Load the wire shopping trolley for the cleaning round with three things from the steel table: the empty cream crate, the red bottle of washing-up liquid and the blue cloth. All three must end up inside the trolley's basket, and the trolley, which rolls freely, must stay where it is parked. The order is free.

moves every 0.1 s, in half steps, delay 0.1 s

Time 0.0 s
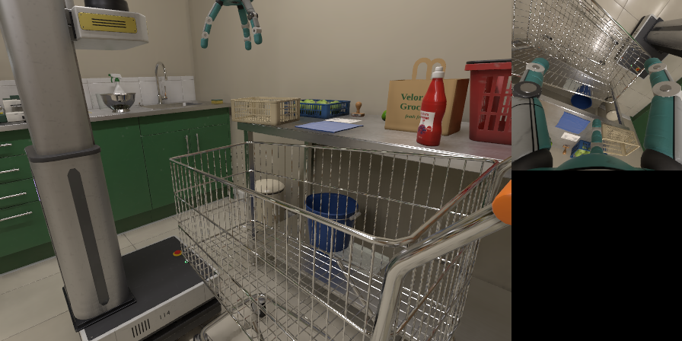C518 R490477443500600500435500576142t500418647i571541647m429541647e470415458

hold
R502500504
R507500511
R515500523t500503501i497498501m503498501
R525500536t500511504i486492505m514492505
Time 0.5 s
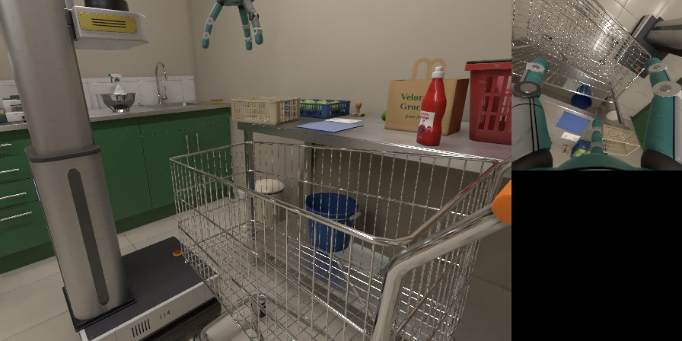C518 R490477445500600500435500576142t500418647i571541647m429541647e470415459

R535500552t500503500i498499500m502499500
R545500568t500503501i495497502m505497502
R552500576t500512502i483490503m517490503
R554500580t500499499i502501498m498501498
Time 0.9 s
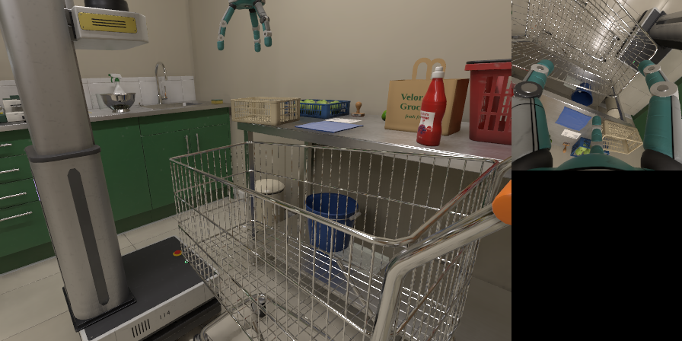C518 R498477456500600500435500576131t500425649i563536649m437536649e476415467

R555500581t500498497i505503496m495503496
R555500581t500497497i508505496m492505496
R557500579t500503499i501501498m499501498
R554500580
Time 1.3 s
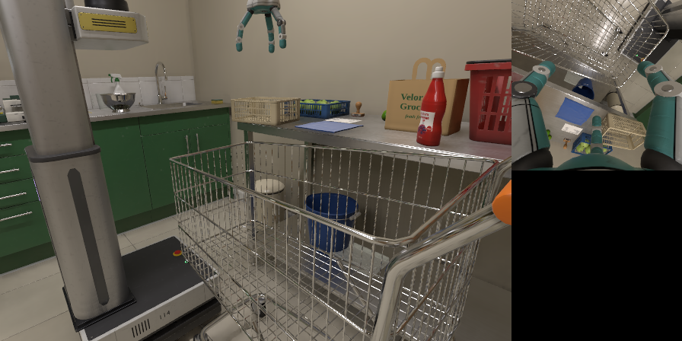C518 R510477473500600499435500576130t500427647i563536647m437536647e485415481

R554500580t500513501i486492502m514492502
R552500581t500502500i500500499m500500499
R554500580t500502499i500500499m500500499
R554500580i501500499m499500499
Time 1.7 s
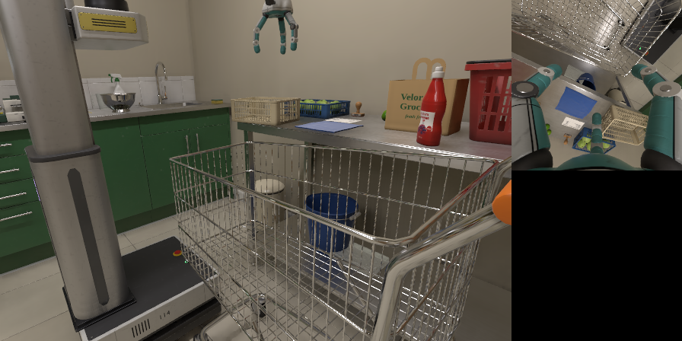C518 R522477492500600499435500576118t500434647i558534647m442534647e498415498

R554500580t500501499i497498499m503498499
R551500580t500503500
R551500580t500505500i496498500m504498500
R551500580t500504500i496498500m504498500
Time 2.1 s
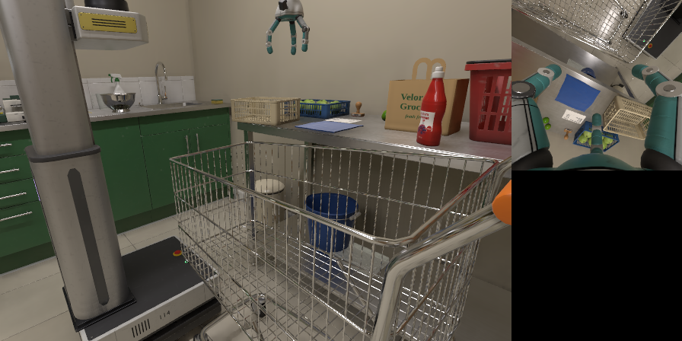C518 R531477506500600500435500576112t500436647i555532646m445532646e506415509

R552500579i495497500m505497500
R551500577t500502500
R551500577t500502500i496498500m504498500
R552500579t500503500i497498500m503498500
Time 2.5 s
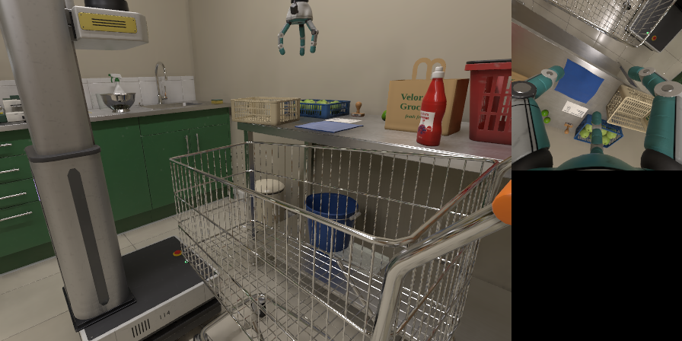C518 R543477524500600500435500576101t500440646i550529646m450529646e518415526

R554500580t500503500i496498500m504498500
R554500580t500504500i497498500m503498500
R552500581t500504500i496497500m504497500
R552500581t500503500
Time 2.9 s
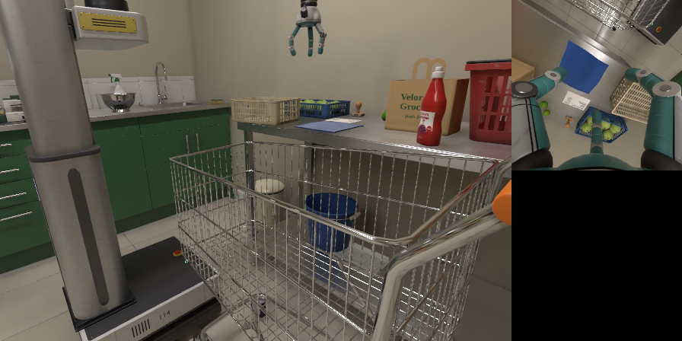C518 R553477539500600500435500576093t500444646i547527646m453527646e527415537

R547500572t500503500i497498500m503498500
R539500557t500503500i497499500m503499500
R528500538t500504500
R518500525t500506500i492496500m508496500
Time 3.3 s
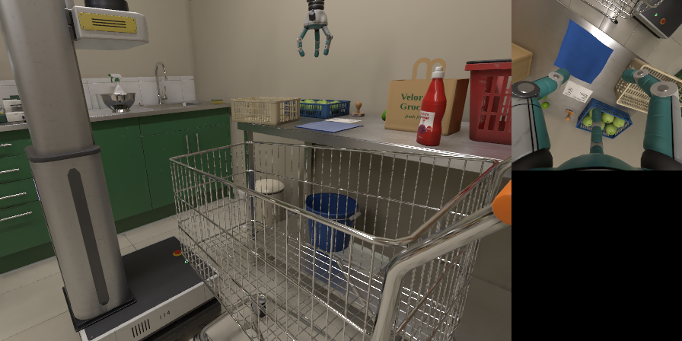C518 R562477553500600500435500576085t500448646i543525646m457525646e536415549

R510500513t500513499i483490497m517490497
Rt500501500i501500500m499500500
hold
hold
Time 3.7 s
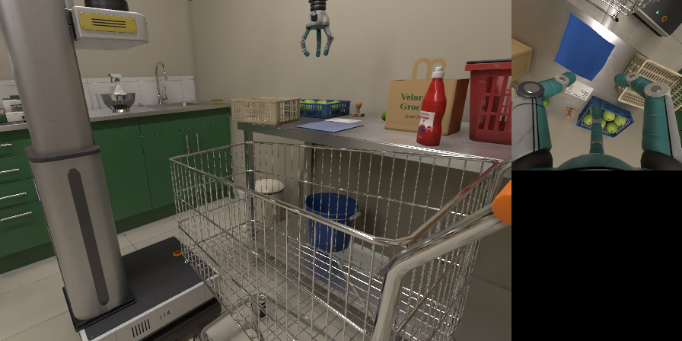C518 R564477555500600500435500576069t500455646i536520646m464520646e539415553

hold
hold
hold
R500506500
R502514501e500514500
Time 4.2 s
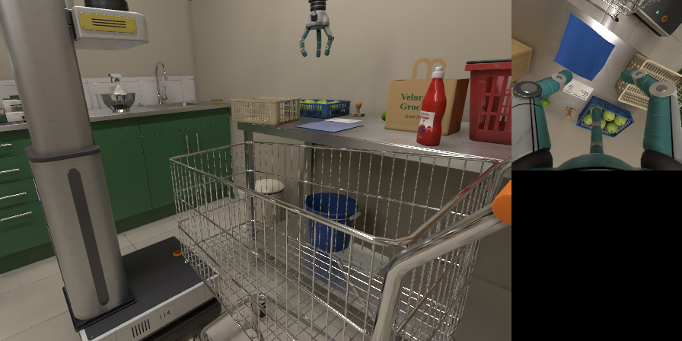C518 R564477555500600500435500576080t500452646i542524646m458524646e539415552

R502524501e500524500
R500532500e500532500
R500542500e498540499
R500550500e500546500
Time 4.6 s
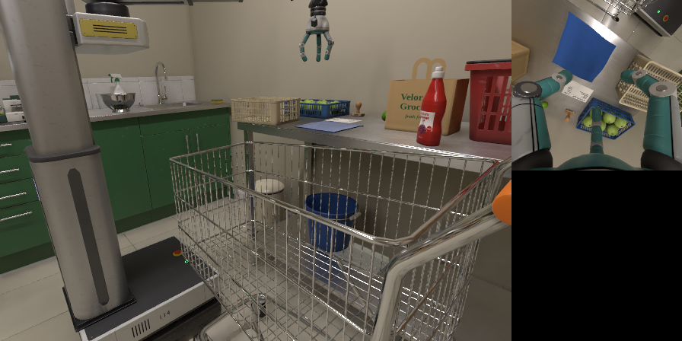C518 R564482555500600500435500576080t500452646i542524646m458524646e539420552

R500558500e500548500
R500560500e498546499
R500560500e500546500
R500560500e500546500
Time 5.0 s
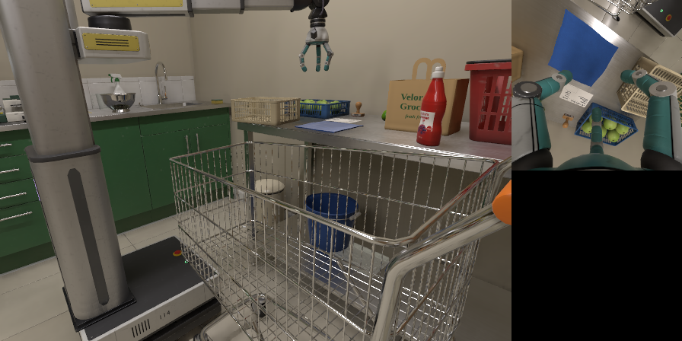C518 R564494555500600500435500576080t500452646i542524646m458524646e539432552

R500560500e500546500
R500560500e500546500
R500558500e500546500
R500558500e500546500
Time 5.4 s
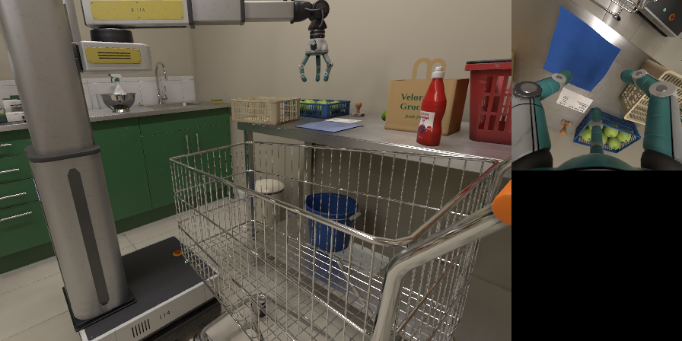C518 R564502555500600500435500576080t500452646i542524646m458524646e539440552

R500558500e500546500
R500558500e500546500
R500558500e500546500
R500562500e500546500
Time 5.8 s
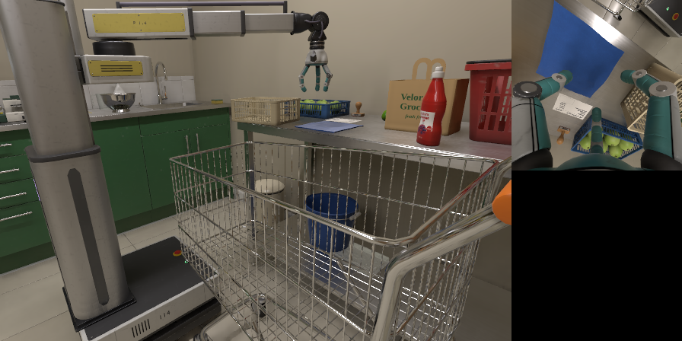C518 R564512555500600500435500576080t500452646i542524646m458524646e539450552

R500560500e498546499
R500558500e498546499
R500560500e498546499
R500560500e500546500
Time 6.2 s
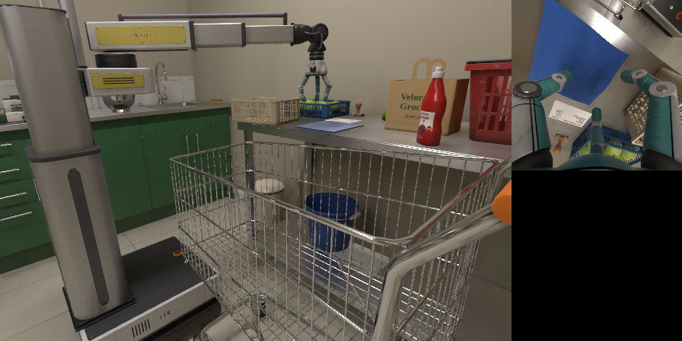C518 R564524555500600500435500576080t500452646i542524646m458524646e539462552

R500558500e500546500
R500558500e500546500
R500560500e500546500
R500560500e498546499
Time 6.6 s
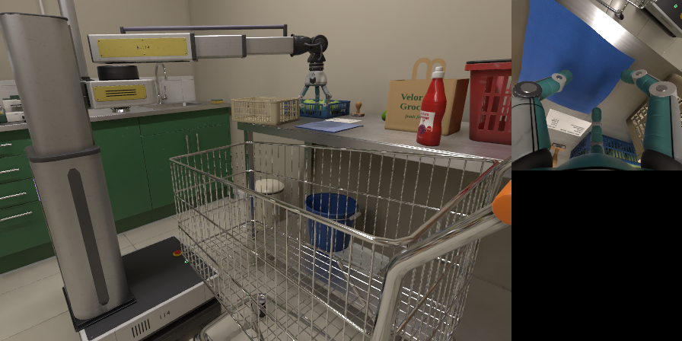C518 R564532555500600500435500576080t500452646i542524646m458524646e539470552

R500556500e498546499
R500548500e498546499
R500536500e498536499
R500520500e498522499
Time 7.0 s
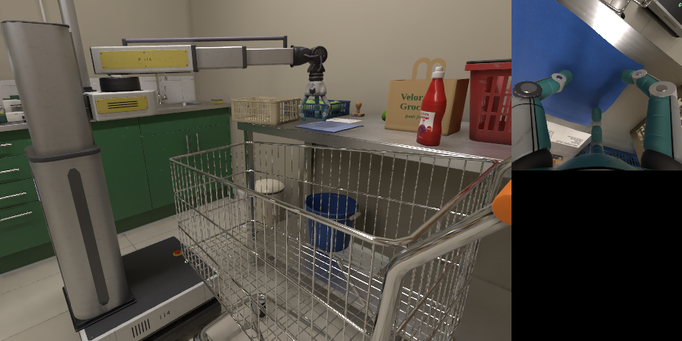C518 R564543555500600500435500576080t500452646i542524646m458524646e539482552

R500506500e498506499
hold
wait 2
R500502500
R500504500
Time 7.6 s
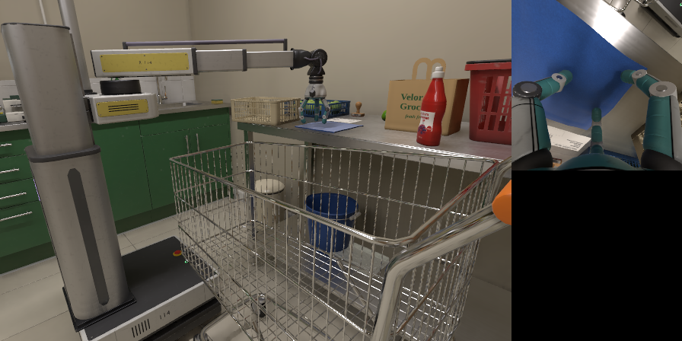C518 R564544555500600500435500576080t500452646i542524646m458524646e539482552

R500504500
R500506500
R500508500
R500510500
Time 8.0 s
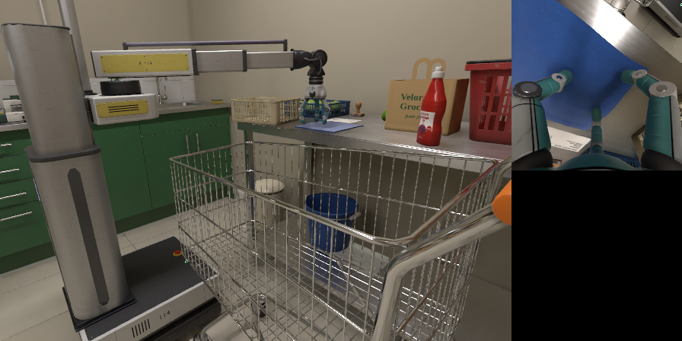C518 R564545555500600500435500576080t500452646i542524646m458524646e539484552

R500508500
R498508499
R500510500
R500510500
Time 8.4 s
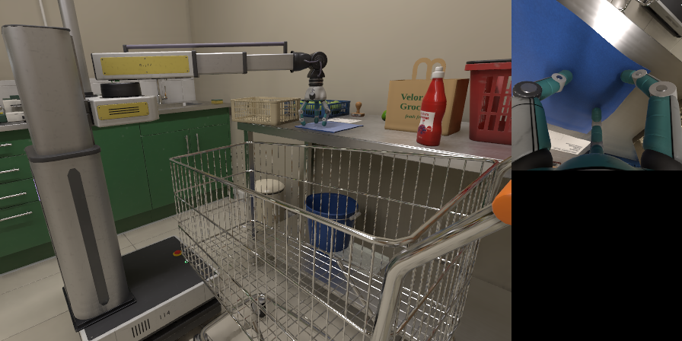C518 R564547555500600500435500576080t500452646i542524646m458524646e539485552

R500510500
R500500500
Ri501501501m500501501
hold
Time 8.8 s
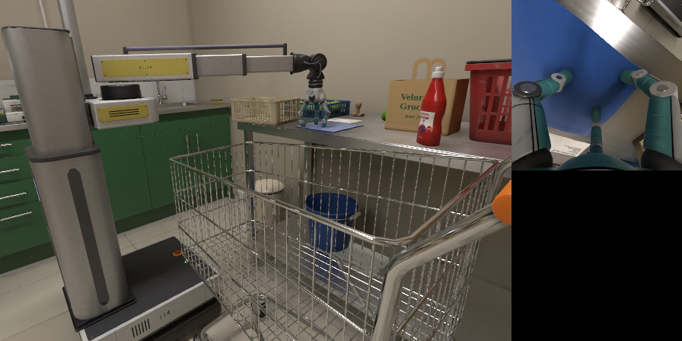C518 R563548555500600500435500576081t500451646i541523646m458523646e539487552

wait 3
Rm499501500
Ri501501501
hold
Ri500501500m500501500
Rt500502500i497499500m503499500
Rt500512499i485492498m515492498
Rt500521496i475485493m525485493
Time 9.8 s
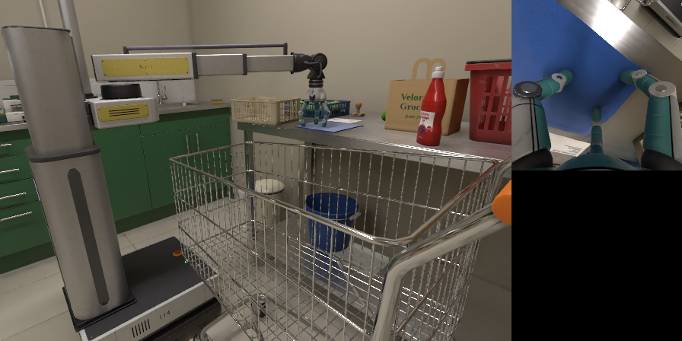C518 R564548555500600500435500576078t500453646i541524647m459524646e539486552

Rt500522495i474485492m526485492
Rt500514497i485491496m515491496
Rt500506500i496498501m504498501
Rt500501503i503502504m497502504
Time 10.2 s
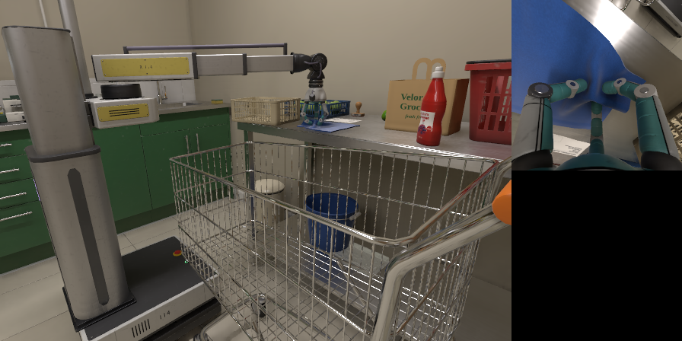C518 R564548555500600500435500576023t500476642i515509640m485509640e539486552

Rt500499503
Ri503502503m497502503
Ri502501502
hold
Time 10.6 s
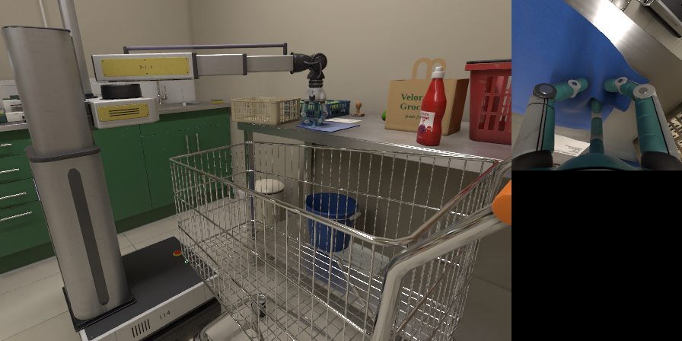C518 R564548555500600500435500576029t500476645i519511645m481511645e539486552

Ri501501501m499501501
Rt500499501i502501501
Rm498501501
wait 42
R500502500
R500504500
hold
hold
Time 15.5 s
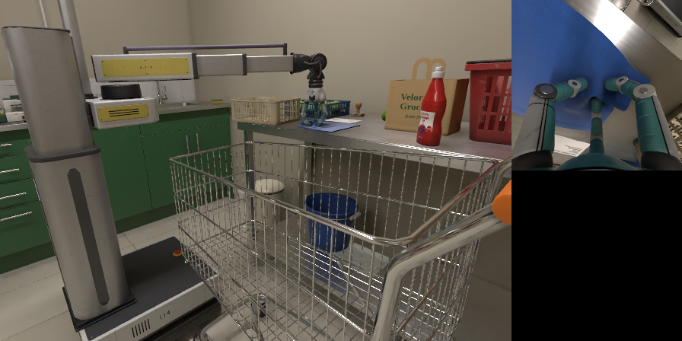C518 R564548555500600500435500576031t500476646i520512645m480512645e539487552

hold
Rt500504499i496497499m505497499
Rt500511496i487492494m514492494
Rt500518492i479488488m522488488
Rt500514494i484491491m516491491
Rt500508497i490495495m510495495
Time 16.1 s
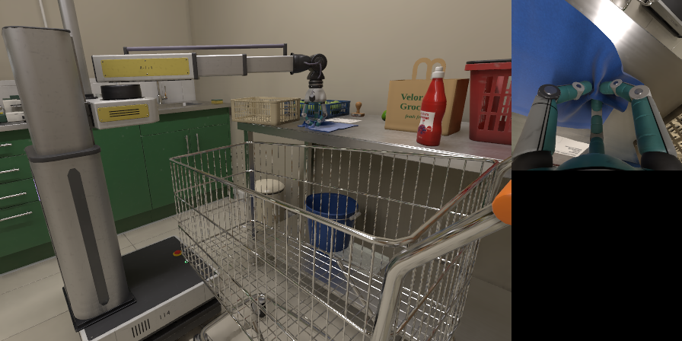C518 R564548555500600500435500576008t500486642i510505641m490505641e539487552

Rt500504499i493497498m506497498
Rt500510495i486492492m514492492
Rt500512495i485492491m515492491
Rt500520489i476487482m524487482
Rt500521488i475487481m525486481
Rt500524485i471484476m528484476
Rt500524484i470483474m529483474
Rm530483474
Rt500525483
hold
Ri470483473
hold
hold
hold
hold
hold
hold
hold
Rm530483473
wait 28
R500494500e500494500
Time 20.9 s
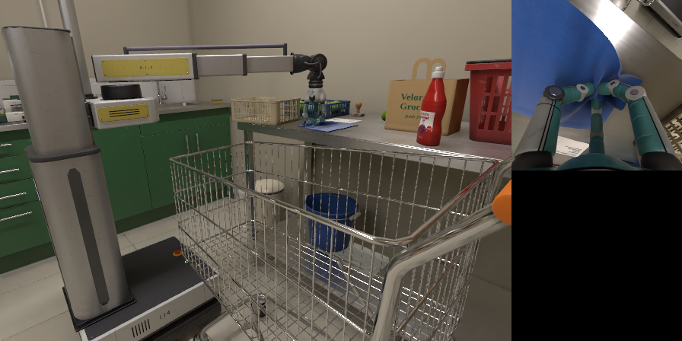C518 R564548555500600500435500576005t500489643i509504642m491505642e539487552

R500484500e500484500
R500470500e500472500
R500460500e500460500
R500450500e500456500
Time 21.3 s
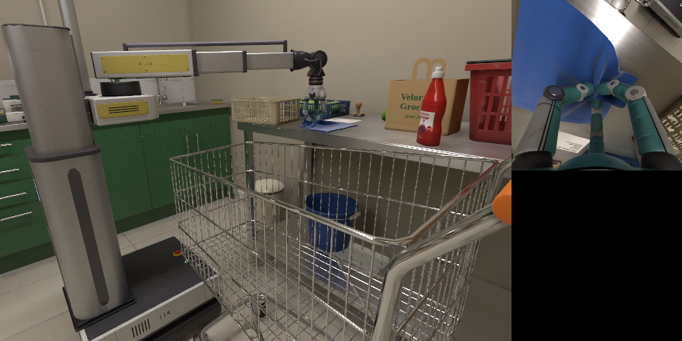C518 R564544555500600500435500576005t500489643i509504642m491505642e539484552

R500442500e500454500
R500440500e500454500
R500440500e500454500
R500440500e500454500
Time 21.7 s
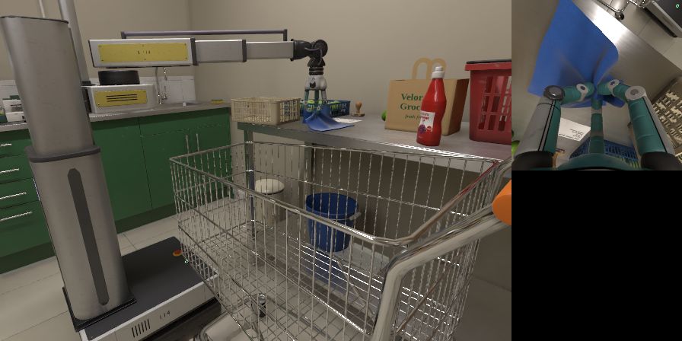C518 R564534555500600500435500576005t500489643i509504642m492505642e539474552

R500440500e500454500
R500440500e500454500
R500440500e500454500
R500442500e500454500
